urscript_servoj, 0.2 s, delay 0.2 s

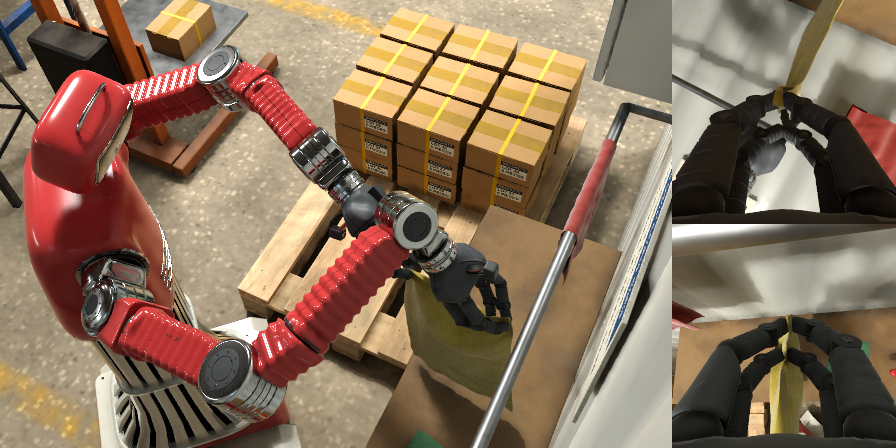R joints 134 53 -102 77 -108 93 -24, 646 -502 329, 48 -41 -77, -72 -68 -8, 0, tips 18 0 146, 18 12 148, -18 8 148, -18 -6 148. L joints 121 -16 -86 59 -91 37 142, 554 -380 350, 41 -81 -42, 70 58 -43, 0, tips 19 4 148, 18 -8 147, -18 -5 147, -18 4 147. Torso joints 333. Camera 327 -979 1352, 11 58 -81, 96 -28 -8
servoj([2.3330, 0.9241, -1.7795, 1.3490, -1.8806, 1.6156, -0.4193]) # right
rq_move(255) # right
set_thumb([0.018, 0.000, 0.146]) # right
set_index([0.018, 0.012, 0.148]) # right
set_middle([-0.018, 0.008, 0.148]) # right
set_ring([-0.018, -0.006, 0.148]) # right
servoj([2.1146, -0.2738, -1.4990, 1.0274, -1.5835, 0.6419, 2.4752]) # left
rq_move(255) # left
set_thumb([0.019, 0.004, 0.148]) # left
set_index([0.018, -0.008, 0.147]) # left
set_middle([-0.018, -0.005, 0.147]) # left
set_ring([-0.018, 0.004, 0.147]) # left
set_torso([0.333])

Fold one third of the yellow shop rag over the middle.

servoj([2.3332, 0.9227, -1.7793, 1.3483, -1.8809, 1.6160, -0.4190]) # right
set_thumb([0.019, 0.027, 0.126]) # right
set_index([0.018, -0.032, 0.116]) # right
set_middle([-0.018, -0.035, 0.115]) # right
set_ring([-0.018, 0.038, 0.114]) # right
servoj([2.1147, -0.2730, -1.4991, 1.0285, -1.5838, 0.6418, 2.4755]) # left
set_thumb([0.019, -0.029, 0.125]) # left
set_index([0.018, 0.035, 0.115]) # left
set_middle([-0.018, 0.036, 0.115]) # left
set_ring([-0.018, -0.037, 0.114]) # left
